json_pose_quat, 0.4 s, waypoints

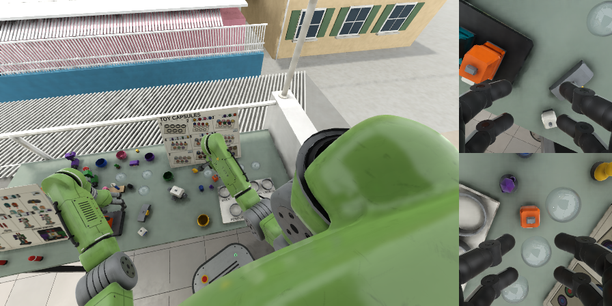R 481 -220 108, 13 -7 -99, 99 10 12, 36, tips 19 -26 146, 18 26 147, -18 26 147, -18 -26 147. L 532 253 141, -2 1 -100, 9 -100 -1, 44, tips 18 30 147, 18 -30 147, -18 -30 147, -18 30 147. Base. Camera 94 -39 849, 48 -32 -82, -55 -84 0
{"right": {"position": [0.481, -0.220, 0.108], "rotation": [0.072, 0.669, 0.739, 0.016], "gripper": 0.036, "thumb": [0.019, -0.026, 0.146], "index": [0.018, 0.026, 0.147], "middle": [-0.018, 0.026, 0.147], "ring": [-0.018, -0.026, 0.147]}, "left": {"position": [0.532, 0.253, 0.141], "rotation": [0.003, -0.999, -0.045, 0.008], "gripper": 0.044, "thumb": [0.018, 0.030, 0.147], "index": [0.018, -0.030, 0.147], "middle": [-0.018, -0.030, 0.147], "ring": [-0.018, 0.030, 0.147]}, "base": [0.000, 0.000, 0.000]}

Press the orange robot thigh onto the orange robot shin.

{"right": {"position": [0.480, -0.220, 0.078], "rotation": [0.070, 0.670, 0.737, 0.047], "gripper": 0.037, "thumb": [0.019, -0.027, 0.146], "middle": [-0.018, 0.027, 0.147]}, "left": {"gripper": 0.043, "middle": [-0.018, -0.029, 0.146], "ring": [-0.018, 0.029, 0.146]}}
